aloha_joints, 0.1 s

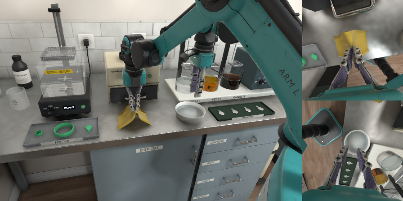R joints 15 15 142 0 90 -60, 414 -281 1050, 0 0 -100, 71 -71 0, 31. L joints -29 56 126 0 90 -17, 611 -138 972, 0 0 -100, -71 -70 0, 3. Torso joints 275. Camera 215 415 1427, 42 -74 -53, -85 -52 4
[-0.500, 0.977, 2.193, -0.001, 1.570, -0.290, 0.03, 0.263, 0.261, 2.474, 0.004, 1.566, -1.051, 0.26, 0.275]

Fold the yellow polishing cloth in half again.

[-0.486, 0.936, 2.141, 0.059, 1.585, -0.304, 0.04, 0.263, 0.260, 2.474, 0.004, 1.566, -1.051, 0.26, 0.275]
